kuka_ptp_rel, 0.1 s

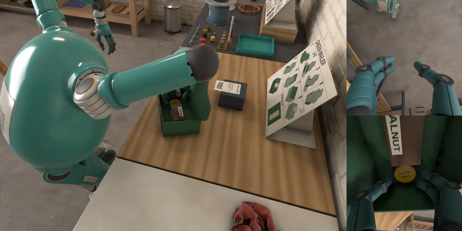R joints -40 145 61 124 101 -49 -81, 406 -143 41, 8 17 -98, -90 44 0, 57, tips 0 -36 146, 12 43 147, -12 35 146. L joints 43 140 -27 144 120 -52 -34, 293 341 96, 0 0 -100, -33 94 0, 40, tips 0 29 146, 12 -28 147, -12 -28 146. Torso joints 385. Base. Camera -82 -819 742, 41 59 -70, 82 -57 1

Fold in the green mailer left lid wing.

R: PTP_REL {A1 1.21, A2 -0.81, A3 0.66, A4 -0.07, A5 1.77, A6 -1.43, A7 -1.02}
R: GRIP(49.7)
R: SET_thumb({thumb_x 0.0, thumb_y 5.3, thumb_z -1.0})
R: SET_middle({middle_x 0.0, middle_y -4.0, middle_z -1.0})
L: GRIP(40.0)
